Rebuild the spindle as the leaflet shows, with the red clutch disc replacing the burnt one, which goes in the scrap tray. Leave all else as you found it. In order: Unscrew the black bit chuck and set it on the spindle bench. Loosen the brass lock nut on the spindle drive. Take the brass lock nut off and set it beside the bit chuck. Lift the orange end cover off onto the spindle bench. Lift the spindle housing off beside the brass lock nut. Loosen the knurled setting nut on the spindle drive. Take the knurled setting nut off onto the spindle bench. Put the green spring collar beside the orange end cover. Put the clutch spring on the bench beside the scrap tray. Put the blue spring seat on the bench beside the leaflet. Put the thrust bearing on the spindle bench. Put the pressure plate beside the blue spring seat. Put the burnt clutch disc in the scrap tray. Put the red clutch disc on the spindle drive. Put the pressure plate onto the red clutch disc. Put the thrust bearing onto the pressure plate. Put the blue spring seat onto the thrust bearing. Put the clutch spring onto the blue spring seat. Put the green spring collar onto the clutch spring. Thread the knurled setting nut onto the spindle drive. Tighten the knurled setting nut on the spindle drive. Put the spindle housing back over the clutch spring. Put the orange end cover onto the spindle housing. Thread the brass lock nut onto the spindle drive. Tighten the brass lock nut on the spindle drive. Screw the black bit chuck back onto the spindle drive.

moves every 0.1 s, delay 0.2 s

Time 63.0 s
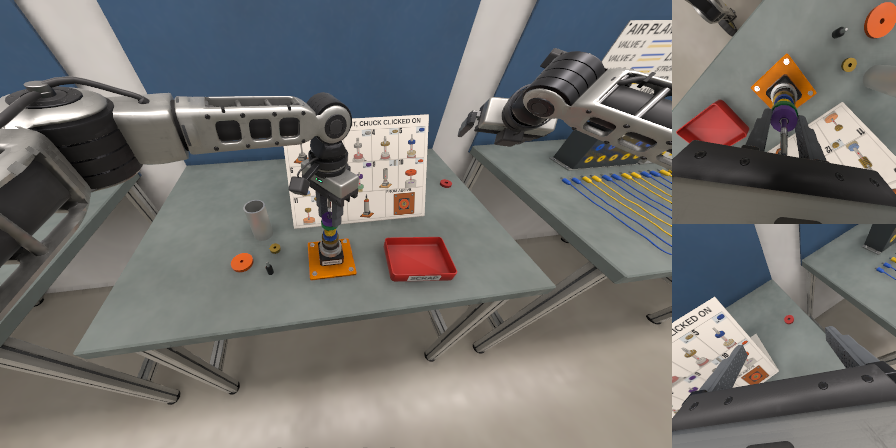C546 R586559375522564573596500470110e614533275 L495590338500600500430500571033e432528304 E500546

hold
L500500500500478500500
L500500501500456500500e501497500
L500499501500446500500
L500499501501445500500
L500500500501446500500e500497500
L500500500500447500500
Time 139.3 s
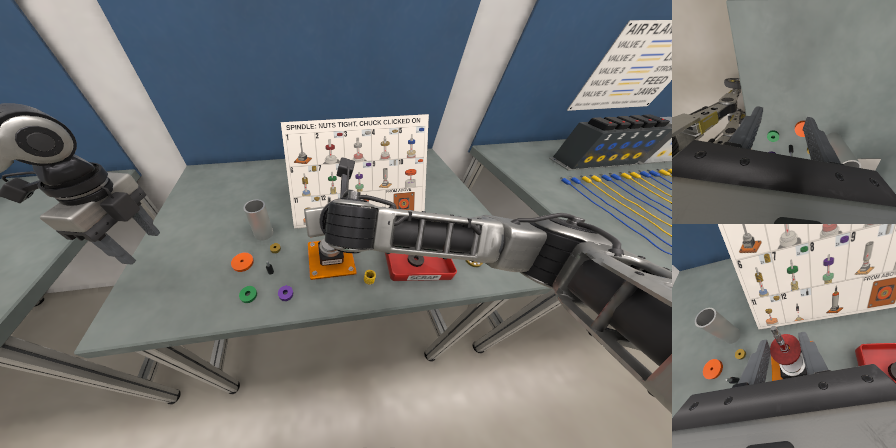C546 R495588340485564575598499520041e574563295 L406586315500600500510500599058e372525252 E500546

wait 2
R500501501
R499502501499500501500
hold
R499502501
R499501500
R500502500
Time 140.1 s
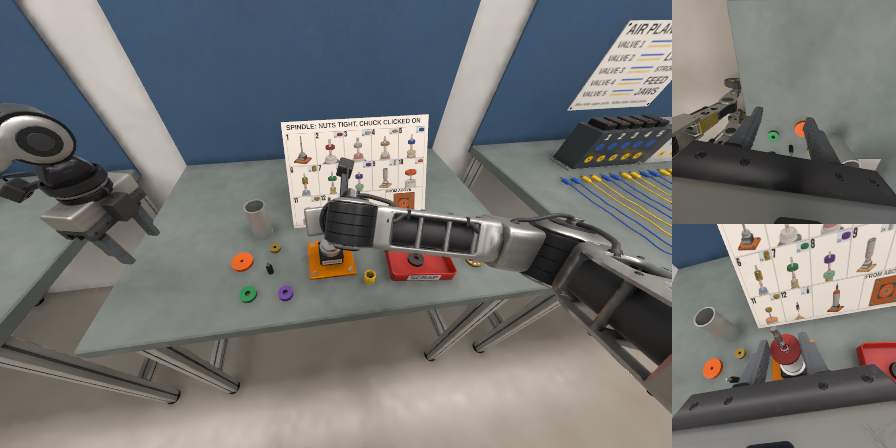C546 R494589341485565575598500520041e574564295 L406586315500600500510500599058e372525252 E500546

R501503500
R501503500
hold
hold
hold
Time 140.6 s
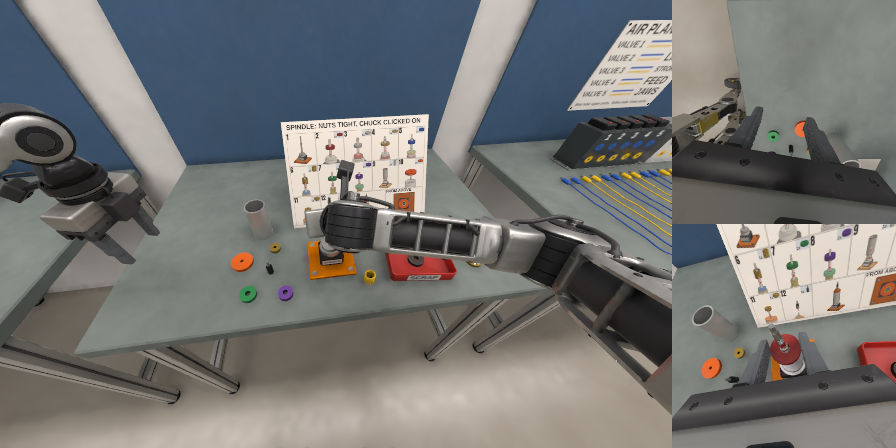C546 R495590341485565575598501520041e574564295 L406586315500600500510500599058e372525252 E500546

R499511500
R499523499500500499500
R499531499
R499533500
R500529500
R500521500
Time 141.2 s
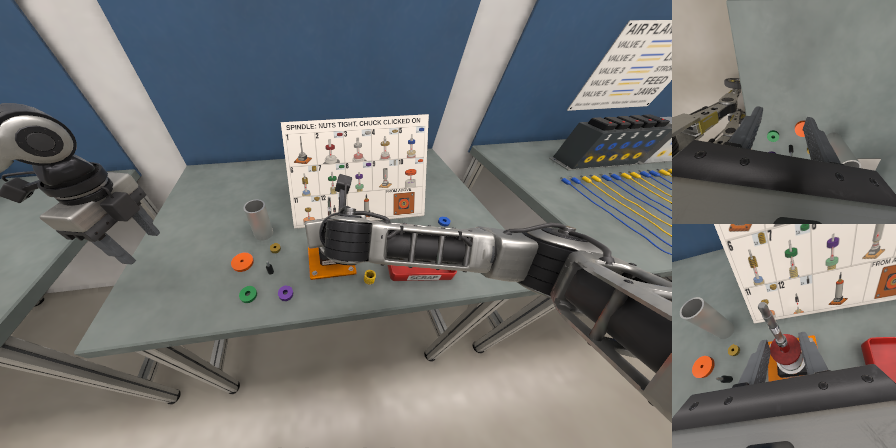C546 R494600340486565575598499519041e574569292 L406586315500600500510500599058e372525252 E500546

R500512500
R500506500500500500519
R500503500
hold
hold
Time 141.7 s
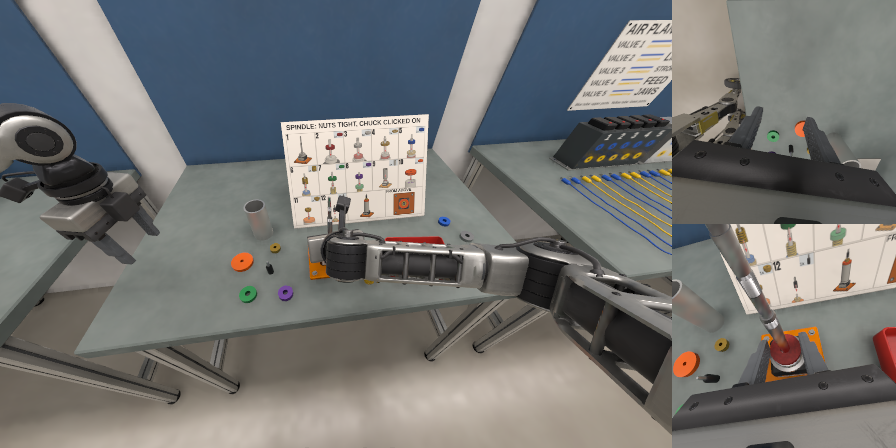C546 R494609341485565575598500520060e574571291 L406586315500600500510500599058e372525252 E500546

hold
hold
R503493487500501500503
R508488476500502500500
R518488477500503500500
R529490485500504500500
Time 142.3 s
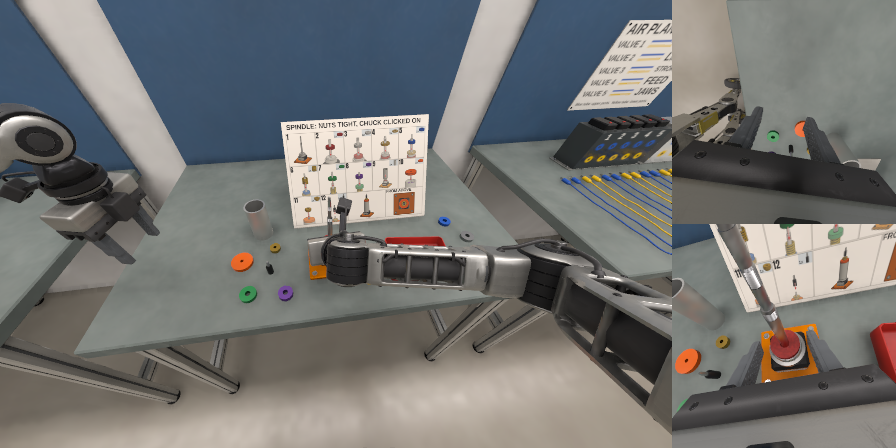C546 R496606335486565575598500519063e576572290 L406586315500600500510500599058e372525252 E500546

R541492495500505500500
R548494503500505500500
R551497508500505500500
R551498511500505500500
R551500513500506500500
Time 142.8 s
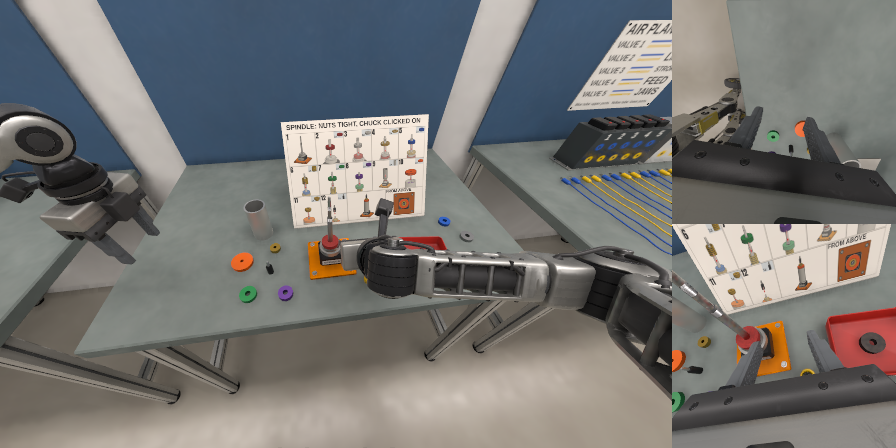C546 R518602333492565576599500510063e594567283 L406586315500600500510500599058e372525252 E500546

R551501514500506500500
R551502515500505500500
R551503515500505500500
R550504516500505500500
R549504517500505500500
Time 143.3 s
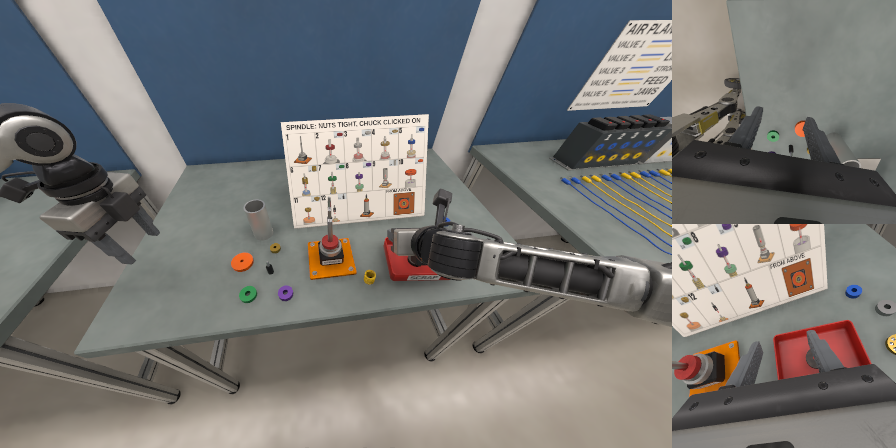C546 R546603341500565576600500500063e611558270 L406586315500600500510500599058e372525252 E500546

R550505518500505500500
R551505519501505500500
R550506519501505499500
R549508519500506499500
R548510518500506500500
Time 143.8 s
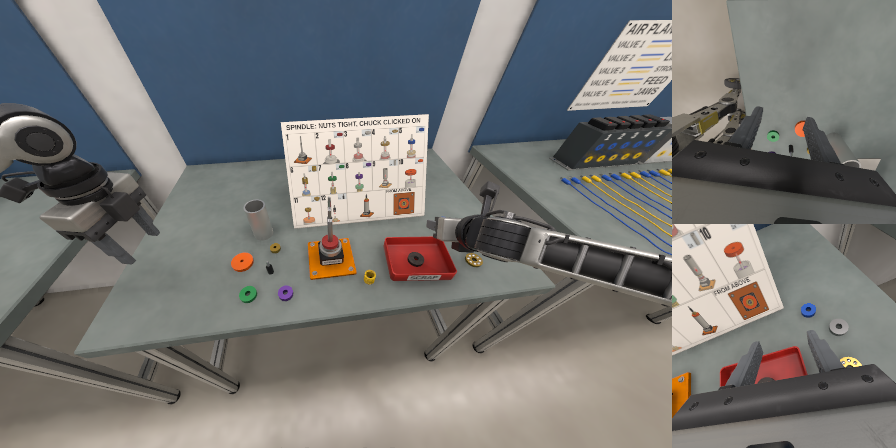C546 R573606351507564576600500491063e619551261 L406586315500600500510500599058e372525252 E500546

R547513517500505500500
R539519513500504500500
R529523510500504500500
R516520505
R505513502
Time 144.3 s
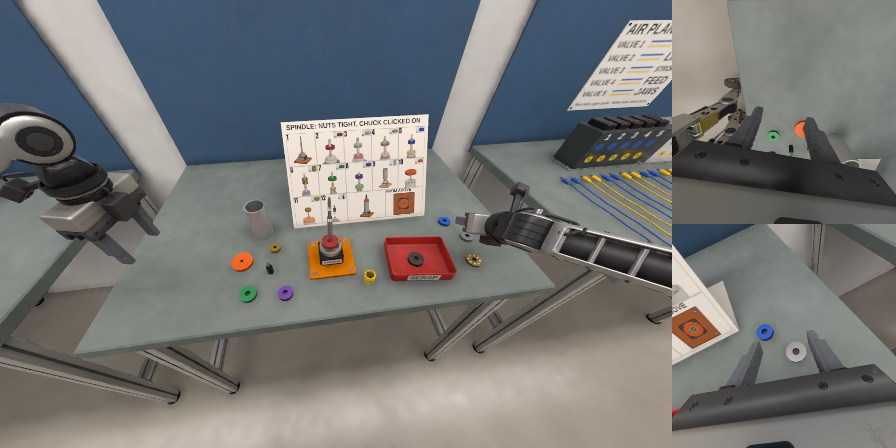C546 R595615359514564575598500482063e620552259 L406586315500600500510500599058e372525252 E500546

R500507500
R499504500
hold
hold
hold
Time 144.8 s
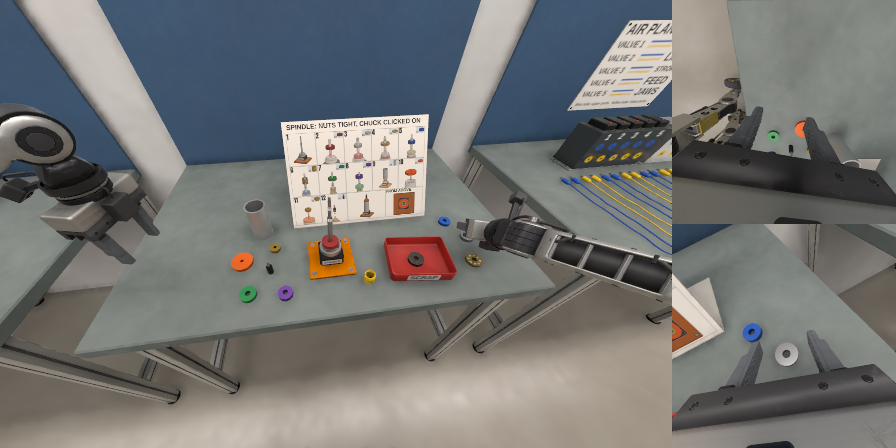C546 R596619359514564575598500481063e619554260 L406586315500600500510500599058e372525252 E500546

R499513500
R498524499
R498520499
R499508500
hold
hold
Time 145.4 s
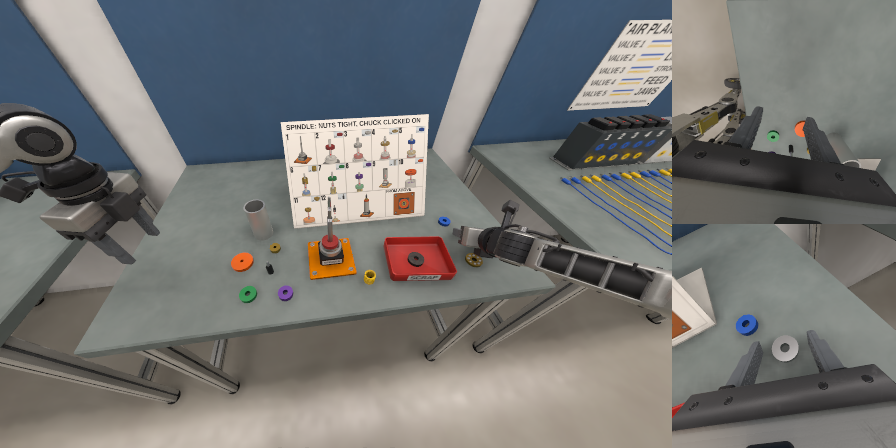C546 R596626359514564575598500481063e617557261 L406586315500600500510500599058e372525252 E500546

R500499500500500500460
hold
hold
R500500500
hold
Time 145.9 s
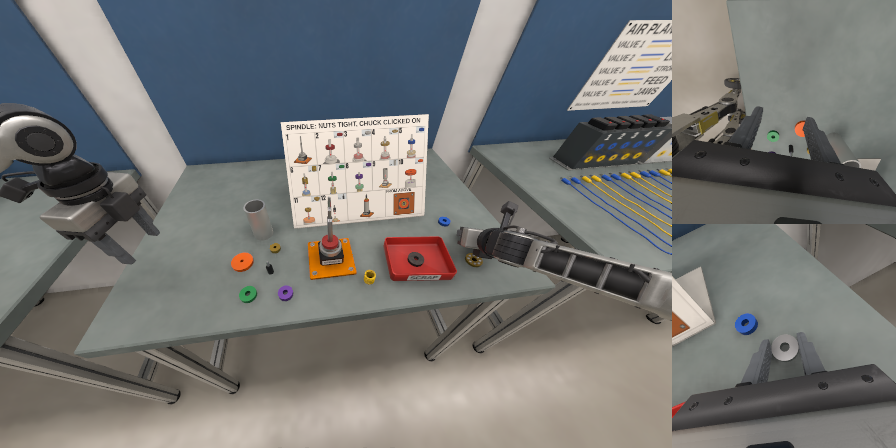C546 R596626359514564575598500481036e617557261 L406586315500600500510500599058e372525252 E500546

hold
R500494500
R497486500500499500500
R488473498500498500500
R477465496500496500500
R465462495500495500500
R457465493500495500500
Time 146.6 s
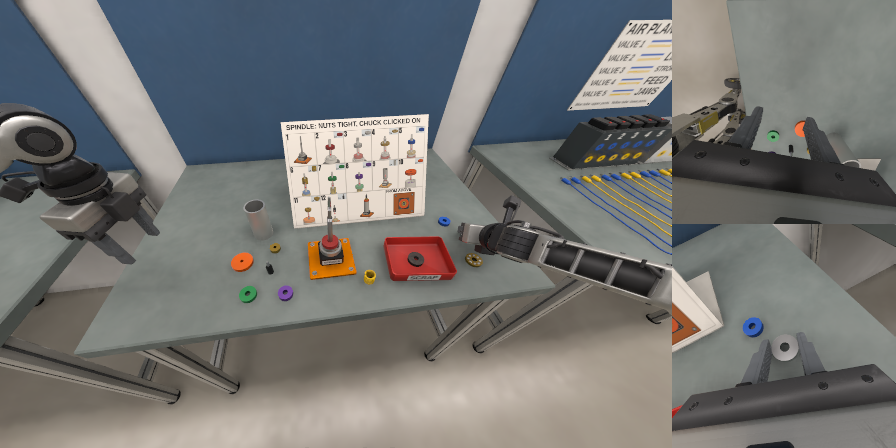C546 R592618358513564576599500483036e619553260 L406586315500600500510500599058e372525252 E500546

R453468491500495500500
R451470491500494500500e495495514
R451470491500494500500
R452471490500495500500
R451472490500495500500
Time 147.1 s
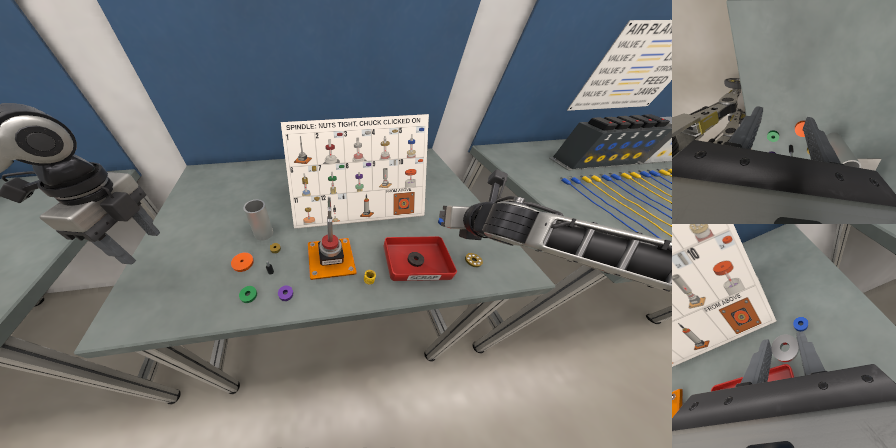C546 R568599354505564577600500494036e617550265 L406586315500600500510500599058e372525252 E500546

R449473491500494500500
R448473491500494500500
R448473490500495500500
R448475489500495500500
R448477490500494500500
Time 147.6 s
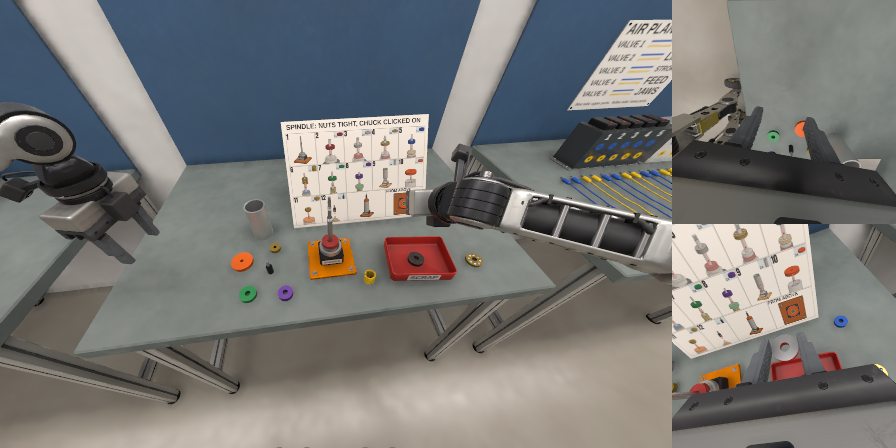C546 R541584349497564577600499504036e607551280 L406586315500600500510500599058e372525252 E500546

R448477490500494501500
R447477490500495501500
R446479489500495500500
R447483489500494500500
R455489491500495500500
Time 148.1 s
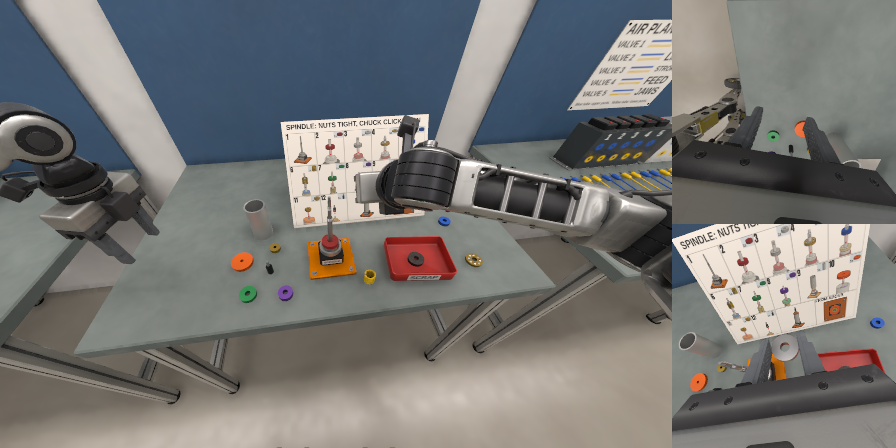C546 R512571343490564576599500514036e586549296 L406586315500600500510500599058e372525252 E500546

R466495493500497500500
R481500496
R495504500
R501505501
R501504501
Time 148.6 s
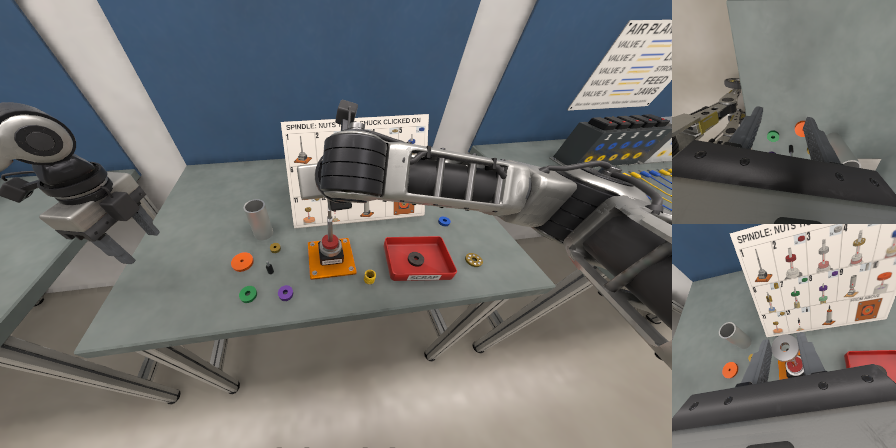C546 R494568339485564575598500519036e573548301 L406586315500600500510500599058e372525252 E500546

hold
hold
R501500500
hold
hold
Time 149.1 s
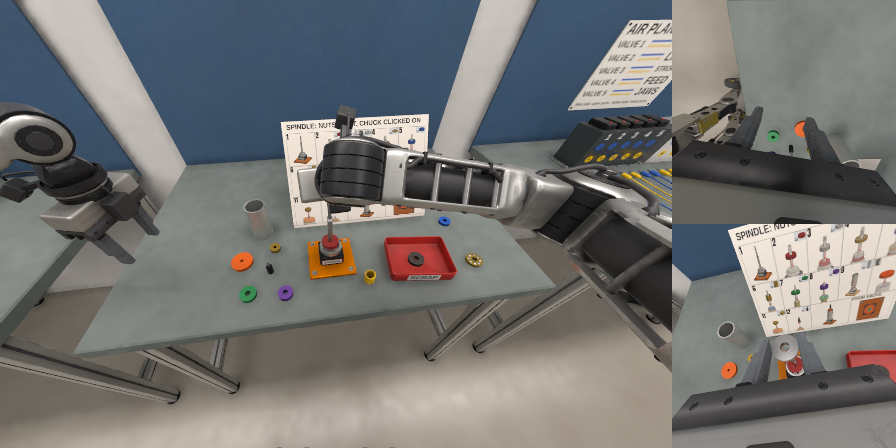C546 R494569340485564575598500519036e573549301 L406586315500600500510500599058e372525252 E500546

R500502500
R501504501
R501504502
R501503501
R500504500
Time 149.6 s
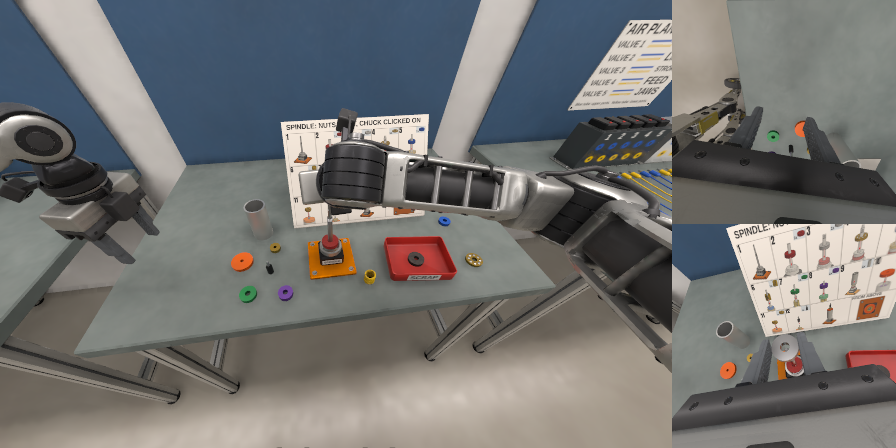C546 R495571340485564575598500520036e574549301 L406586315500600500510500599058e372525252 E500546

R500504500
R500504501
R500503501
R500502500
hold
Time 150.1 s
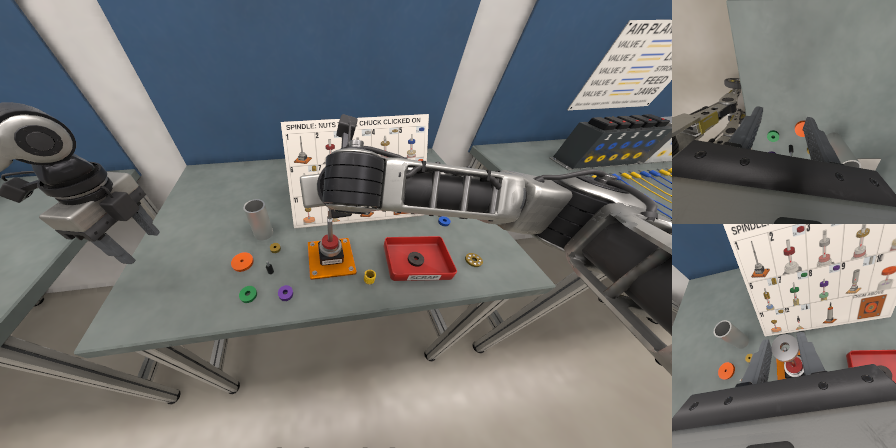C546 R495573340485564575598500520036e574550300 L406586315500600500510500599058e372525252 E500546

hold
hold
R500511500
R501522500
R500525500
R499521500
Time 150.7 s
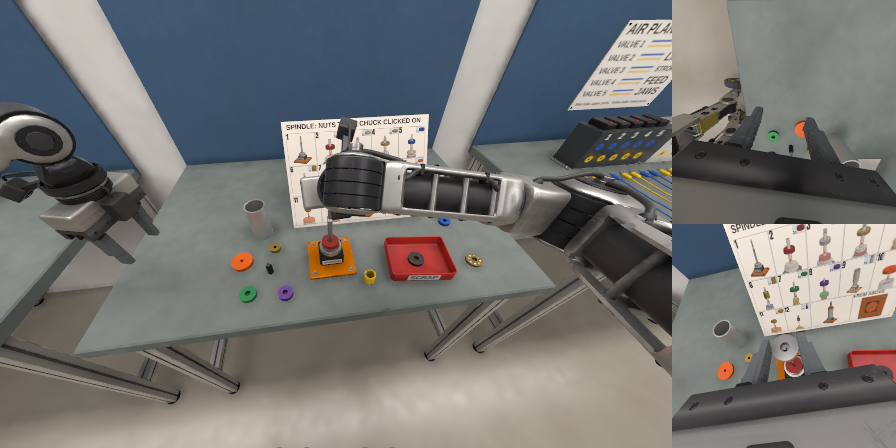C546 R495576340485565575598500520036e575553299 L406586315500600500510500599058e372525252 E500546

R499513500
R500506500
hold
hold
hold
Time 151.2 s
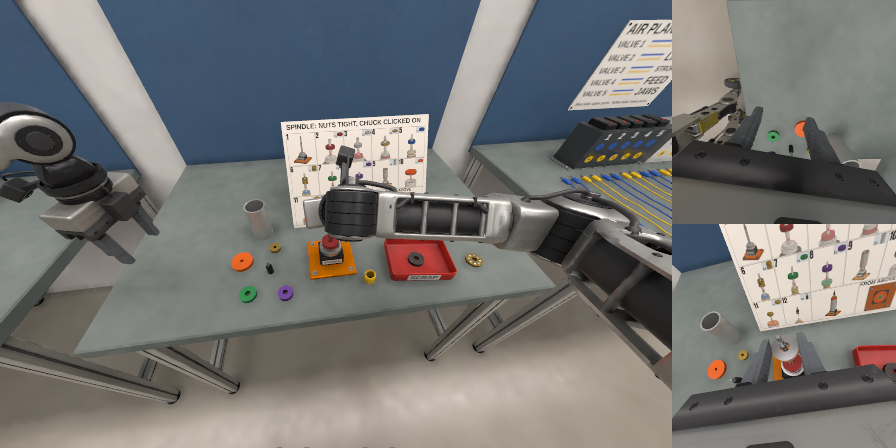C546 R495584340485564575598500520036e575556298 L406586315500600500510500599058e372525252 E500546

R500500499
R500502498501500501500
R500504498
R500505499
R500505499
R500505500
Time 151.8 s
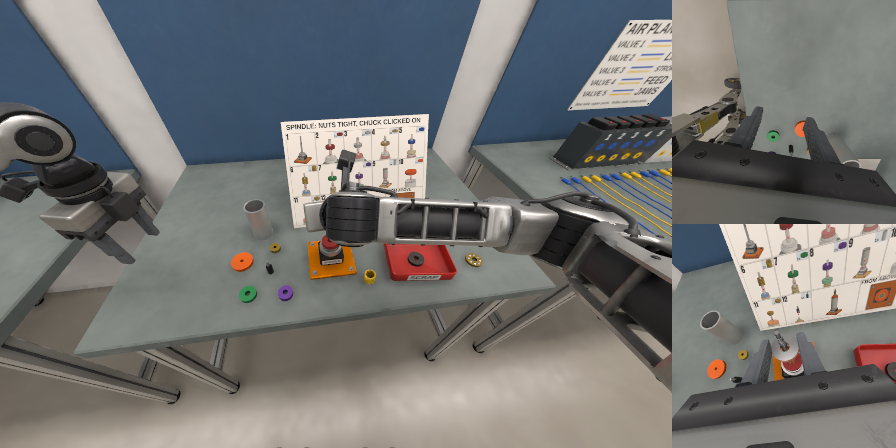C546 R495585340485564576598501520036e575557298 L406586315500600500510500599058e372525252 E500546

R500505500
R500504500
R500504500
R500505500
R500505500
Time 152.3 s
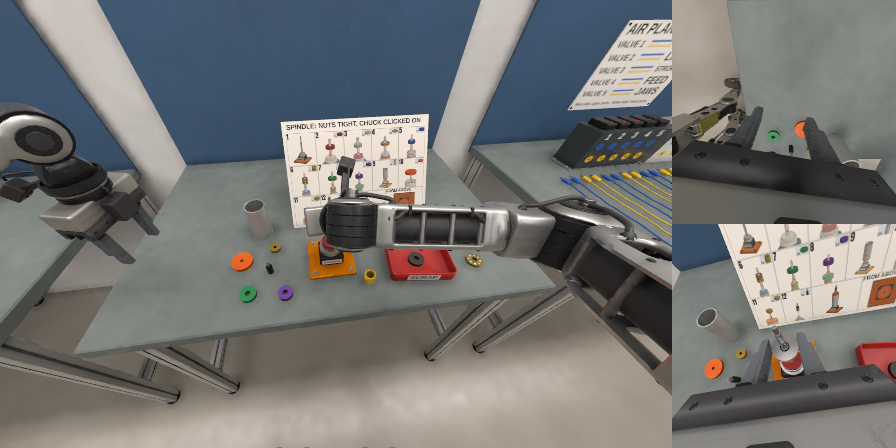C546 R495588340485564576598500520036e575558297 L406586315500600500510500599058e372525252 E500546

R500505500
R500504500
hold
hold
hold
